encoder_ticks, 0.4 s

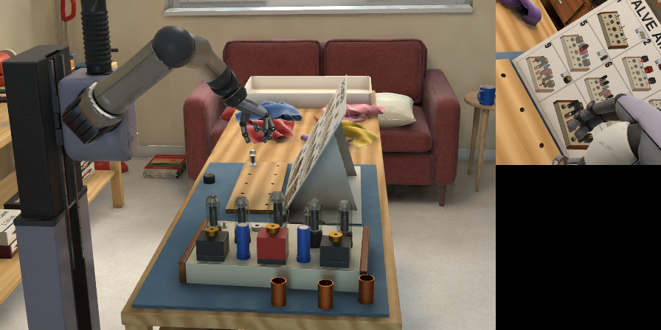R joints 131 15 64 118 -100 -58 92, 425 91 142, 0 -1 -100, 97 25 0, 30, tips 12 18 104, 20 60 105, 5 60 105, -8 34 55. Torso joints 731. Base. Camera 669 -1846 718, -13 94 -31, 99 13 -3
3536,2224,2779,3386,913,1384,3091,30,12,18,104,20,60,105,5,60,105,-8,34,55,731,0,0,2048

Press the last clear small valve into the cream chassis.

3492,2001,2850,3217,943,1365,3114,30,12,18,104,20,61,105,5,60,105,-8,34,54,731,0,0,2048
